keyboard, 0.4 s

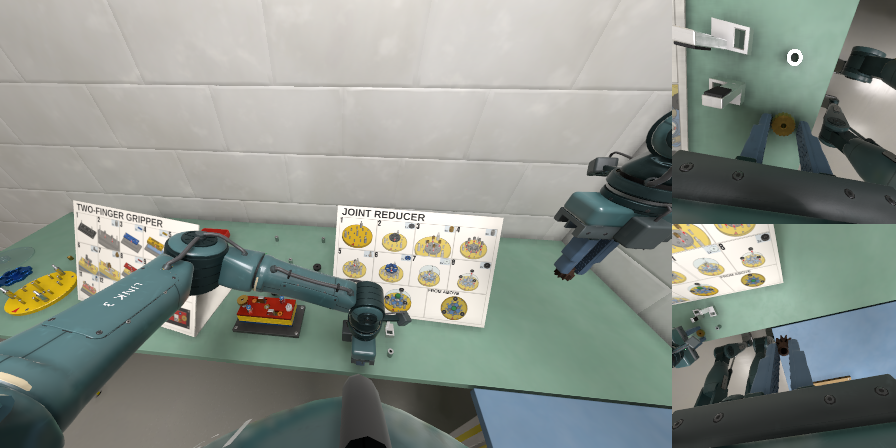R 380 274 243, 1 100 -1, 100 -1 -9, 13. L 59 579 237, 1 100 0, -10 0 -100, 32. Base. Head 5 38. Camera 601, 0 62 79, 100 0 0

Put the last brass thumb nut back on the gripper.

R> x13 L> r5 x32
